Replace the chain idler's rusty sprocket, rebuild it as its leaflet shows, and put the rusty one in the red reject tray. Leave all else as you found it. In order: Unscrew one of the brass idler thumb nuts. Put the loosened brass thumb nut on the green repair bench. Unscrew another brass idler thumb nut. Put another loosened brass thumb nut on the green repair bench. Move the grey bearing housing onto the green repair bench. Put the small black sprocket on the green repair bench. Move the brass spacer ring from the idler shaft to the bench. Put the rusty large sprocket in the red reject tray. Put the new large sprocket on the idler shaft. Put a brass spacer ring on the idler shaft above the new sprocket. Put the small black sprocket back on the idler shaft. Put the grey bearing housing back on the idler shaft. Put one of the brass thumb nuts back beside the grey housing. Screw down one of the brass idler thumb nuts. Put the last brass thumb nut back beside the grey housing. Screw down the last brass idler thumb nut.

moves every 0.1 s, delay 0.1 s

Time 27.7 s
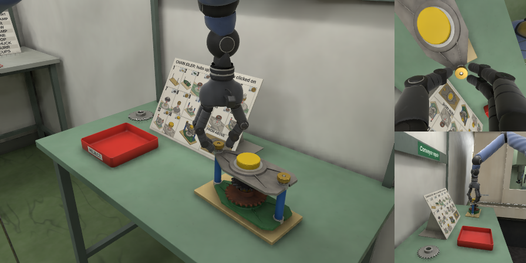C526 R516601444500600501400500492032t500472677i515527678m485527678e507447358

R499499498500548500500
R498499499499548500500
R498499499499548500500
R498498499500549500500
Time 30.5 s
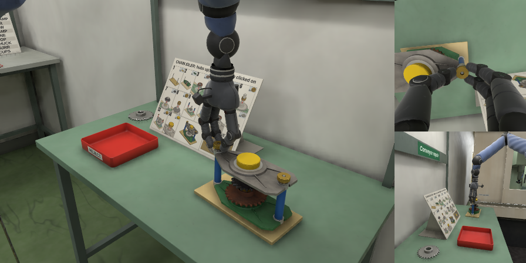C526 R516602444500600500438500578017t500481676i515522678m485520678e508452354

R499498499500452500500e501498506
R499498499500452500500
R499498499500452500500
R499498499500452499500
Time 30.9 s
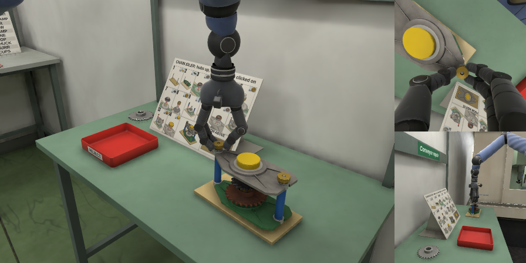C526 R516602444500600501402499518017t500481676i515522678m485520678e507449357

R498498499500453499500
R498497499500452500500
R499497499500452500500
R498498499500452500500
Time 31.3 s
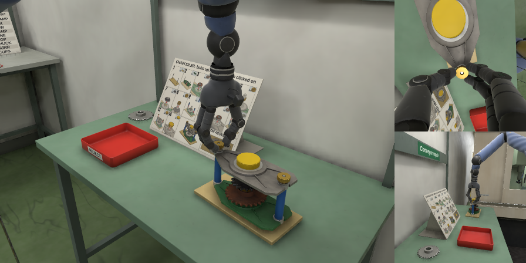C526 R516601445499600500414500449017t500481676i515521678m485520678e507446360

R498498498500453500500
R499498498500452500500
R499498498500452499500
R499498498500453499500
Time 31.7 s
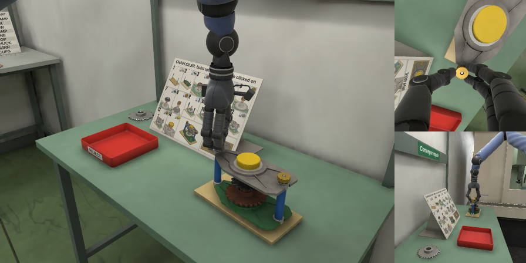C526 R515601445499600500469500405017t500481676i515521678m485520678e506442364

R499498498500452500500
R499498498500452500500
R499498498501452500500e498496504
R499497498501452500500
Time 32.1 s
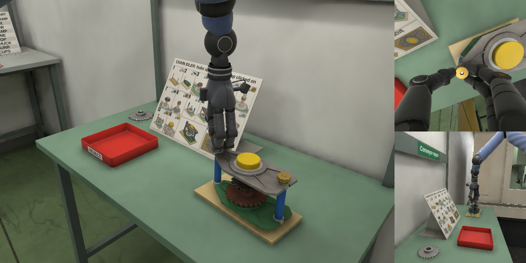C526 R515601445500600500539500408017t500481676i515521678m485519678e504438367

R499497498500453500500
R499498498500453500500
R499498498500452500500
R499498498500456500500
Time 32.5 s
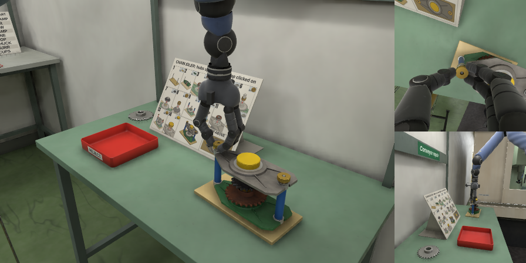C526 R514601444499600499590500456017t500480676i515521678m485519678e503435370

R500497498501465500500
R500497498501476500500
R499498499
R499498500500498500500
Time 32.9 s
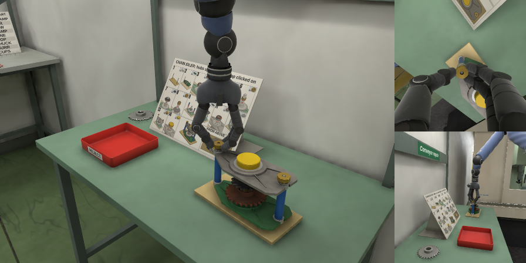C526 R515601444500600500600500501017t500480676i515521678m485519678e501432372

hold
hold
R500498499500503499500t500512495i500490497m500492497
R501498499500507499500t500501500i500499500m500499500
R501498500500518500500t500499500i500501500m500501500
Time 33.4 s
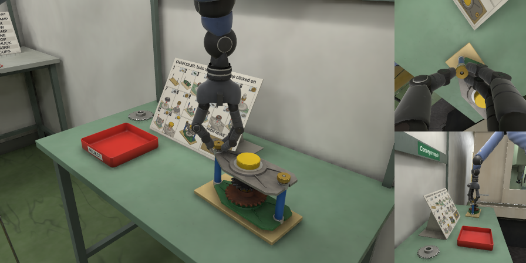C526 R515601444500600500600500499017t500480676i515521678m485519678e501432373

R500498500500529500500t500498500i500503500m500503500
R500499500500539500500t500498499i500504500m500504500
R500499500500546500500t500495499i500506500m500506500
R500498500500549500500t500495499i500503500
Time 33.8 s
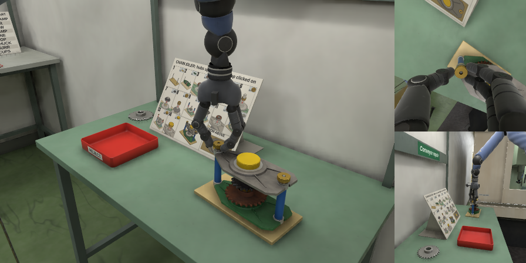C526 R515601444500600500592500461024t500476677i515524678m485522678e502434371

R499498500500549499500t500496500
R499498500500548499500t500498500
R499499500500548500500
R499499500500548500500t500501500
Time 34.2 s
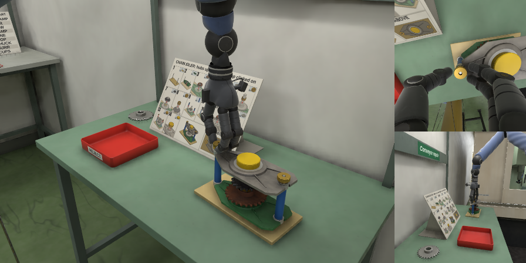C526 R515601444500600500542500409033t500471676i515527678m485527678e504438367

R499499500500548500500t500501500
R500498499500548500500
R500498499500549500500
R499499499500548500500
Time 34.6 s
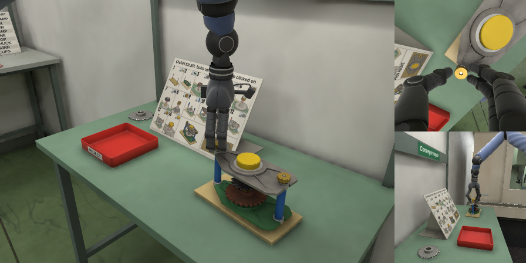C526 R515601444500600500470500405032t500472676i515527678m485527678e505441363

R499499499500548500500
R499499498499549500500
R499498499500548500500
R500498499500548500500
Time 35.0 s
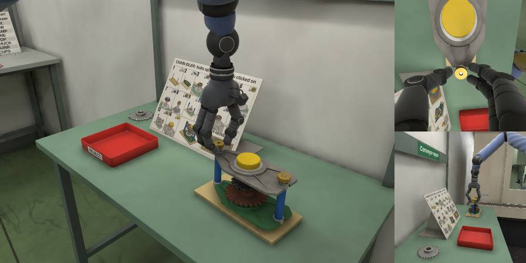C526 R515601444500600500414500449032t500472676i515527678m485527678e506445360

R499498499500548500500e505513493
R499499499499549500500
R499499498499548500500
R498499498500548500500
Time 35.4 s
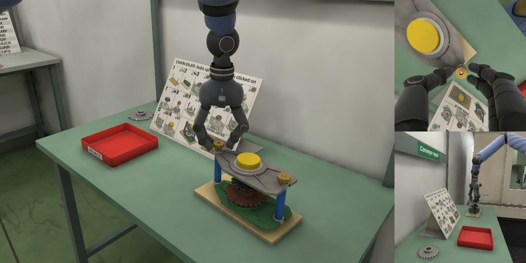C526 R516601444500600500402500519032t500472676i515527678m485527678e507449357

R498498498500548500500
R498498499500549500500
R498499499500548500500
R498499500500548500500
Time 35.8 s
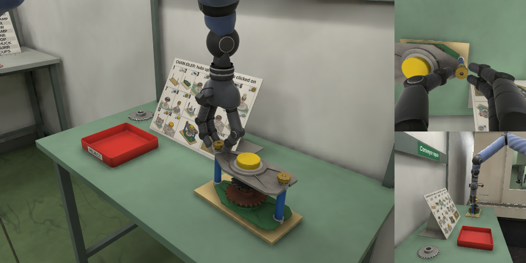C526 R516601444500600500440500580032t500472676i515527678m485527678e508452355

R498498499500548500500
R498498499500549500500
R498498500500549500500
R498499500499548500500e505512497
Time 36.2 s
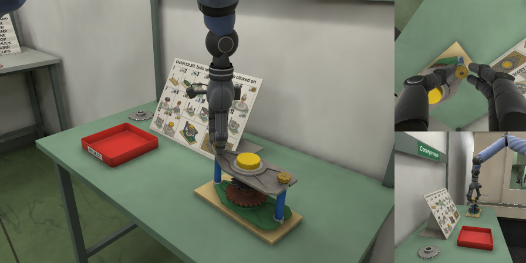C526 R516601444500600500509500600032t500472676i515527678m485527678e509454352

R498499500499542500500
R498499500500533500500
R498498499500520500500
hold
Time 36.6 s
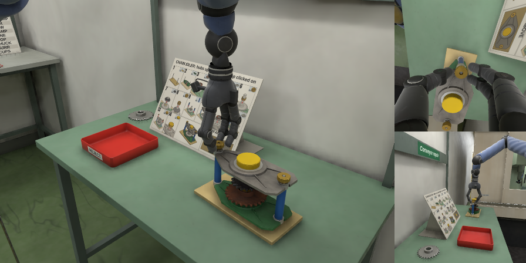C526 R515601444500600500566500575032t500472676i515527678m485527678e510458351

R499498500
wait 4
R499499500
hold
hold
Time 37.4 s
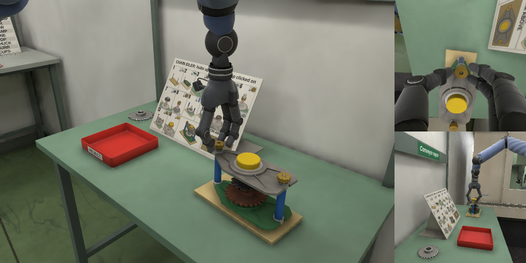C526 R515601444500600500570500571032t500472676i515527678m485527678e510458351

R498499499500499500500t500501500i500498500m500499500
R498499498500496500500t500509500i500489500m500490500
R498498498500489499500t500511500i500488500m500488500
R499498499500482499500t500501500i500499499m500499500
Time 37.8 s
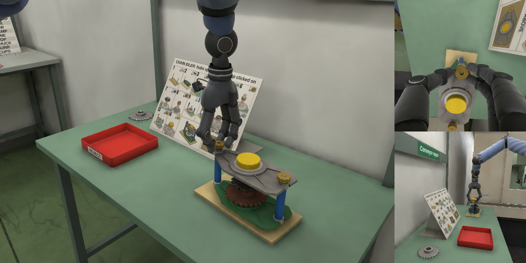C526 R515601444500600500567500575023t500477676i515522679m485522678e510458351

R499499499500469500500t500502498i500496497m500499498
R499499498500458501500t500510495i500490495m500493496
R500498499500454500500t500518492i500484494m500486494
R500498499500453500500t500516493
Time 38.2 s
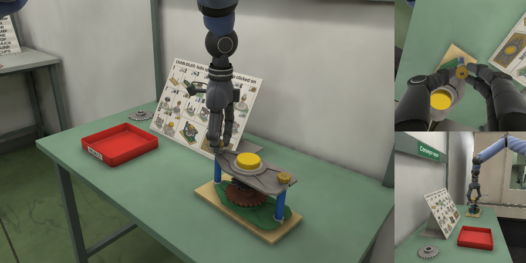C526 R515601444500600500522500598019t500479675i515522678m485521677e509456352

R500498499500453500500t500517493i500483494m500486495
R500498499500452500500e500497503
R500498499500452500500
R501498499500453500500
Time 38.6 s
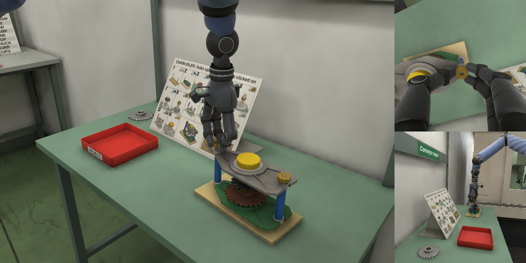C526 R516602444500600500452500588018t500480675i515521677m485520677e508453354

R501497500500453500500
R500497500500452500500
R500498500501452500500
R500498500501453499500
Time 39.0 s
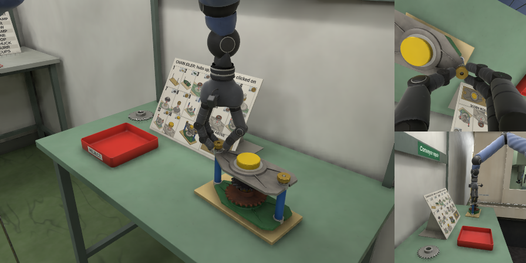C526 R516601444500600500406500535018t500480675i515521678m485520677e508450357

R500497500500453499500
R499498500500453500500
R499498500500453500500
R499497500500452500500
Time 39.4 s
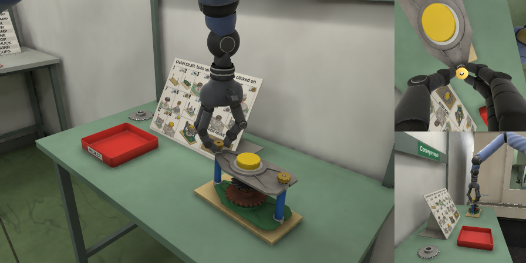C526 R516601445499600500406499465018t500480675i515521677m485520677e507447360

R499498500500453499500
R499498500501452499500
R498497500501451500500e499496504
R498497500500451500500
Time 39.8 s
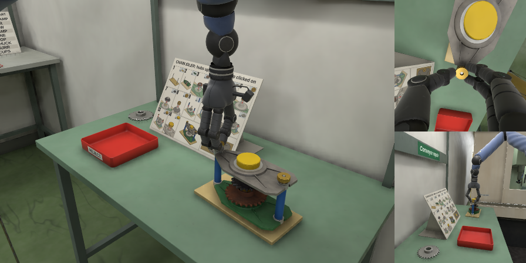C526 R515601445500600500453500412018t500480675i515521677m485520677e506443363

R498497499500452500500
R498497499500453500500
R498497499501453500500
R498497499501453500500
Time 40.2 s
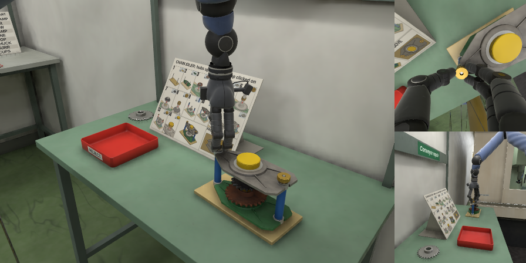C526 R515601445500600499524500403018t500480675i515520677m485520677e505440366

R498497499500453500500
R498498499500453500500
R498498499501453500500
R499498498501452500500
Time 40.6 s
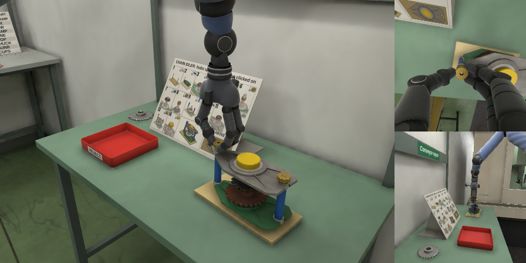C526 R515601444500600499582500442018t500480675i515520677m485520677e503436370

R499498498500457500500
R499498499500466500500
R499498499500478500500
R499498499500490500500
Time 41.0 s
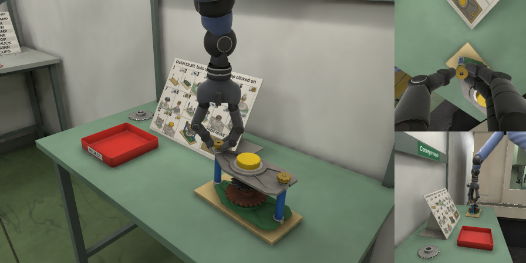C526 R515601444500600500600500497018t500480675i515520677m485520677e502432372

hold
hold
R500498499500503500500t500513495i500488496m500490497
R500498500500508500500t500504499i500496499m500497499
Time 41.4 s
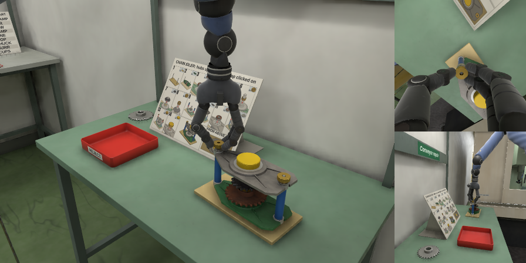C526 R515601444500600499600500501018t500480675i515520677m485519677e501432373

R500498500500518500500t500499500i500501500m500501500
R500498500500529500500t500498500i500502500m500502500
R500498500500539500500t500498500i500504500m500503500
R499499500500546499500t500498500m500503500
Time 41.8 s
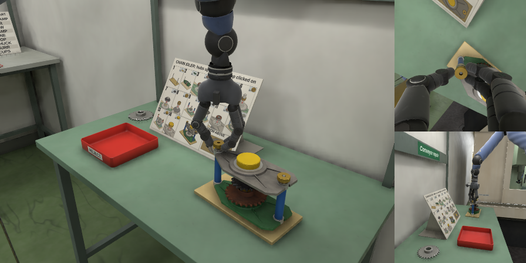C526 R515601444499600499595500468023t500476676i515522678m485522677e502433372

R499499500500548499500t500499499
R499498499500548500500
R499498499500549500500t500499500i500502500m500502500
R500499499500549500500t500499501
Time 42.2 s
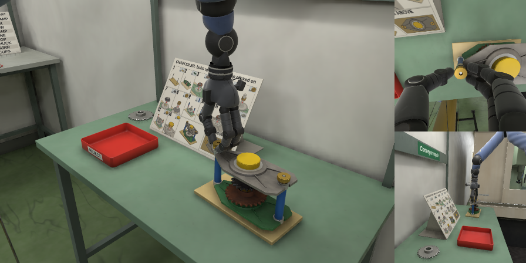C526 R515601444499600500550500414027t500475675i515525678m485524677e503437368

R500499500500548500500
R500498500500548499500t500498500i500501500m500501500
R500498500500549499500t500498500
R500498499500549500500m500501500
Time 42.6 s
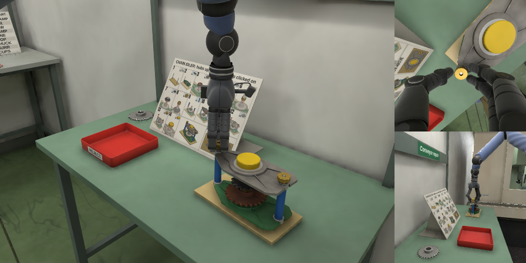C526 R516601444500600500480500402030t500473676i515526678m485526677e505440365

R499499499500548500500t500499501m500501501
R499499498500548500500
R499499498500548500500e505513492
R499498499500548500500
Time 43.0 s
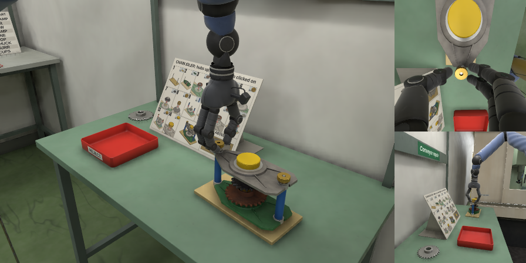C526 R516601444500600501419500441033t500471677i515526678m485527678e506444361

R499498499500548500500
R499498499500549500500
R498499498499549500500
R498499498499548500500
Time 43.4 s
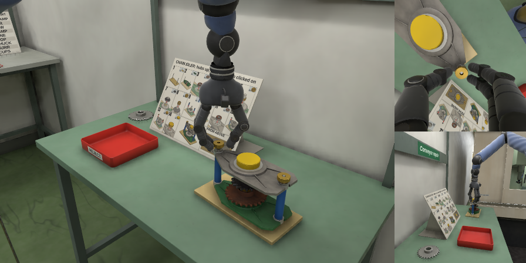C526 R516601444500600501401500511033t500471677i515526678m485527678e507448358

R499499499500548500500
R499499499500549500500
R498498499500549500500
R498498499500548500500
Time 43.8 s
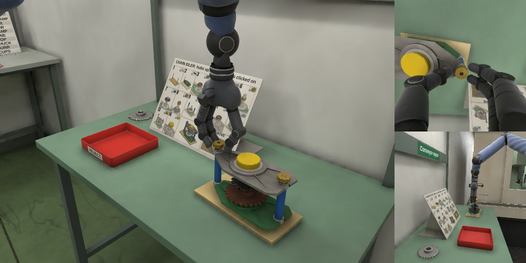C526 R516601444500600500433500575033t500471677i515526678m485527678e508451355

R498498499500548500500
R498499500500548500500e504512495
R498499500500548500500
R498499500500548500500
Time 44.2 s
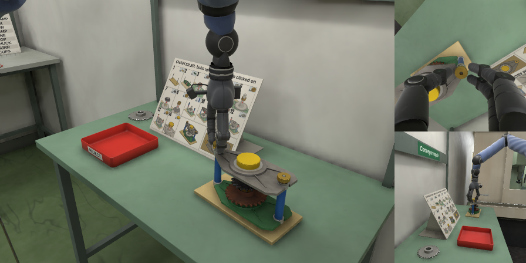C526 R516601444500600500500500600033t500471677i515526678m485527678e509454353

R498498499500548500500
R498498499500542500500
R498499499500533500500
R498499500500519500500
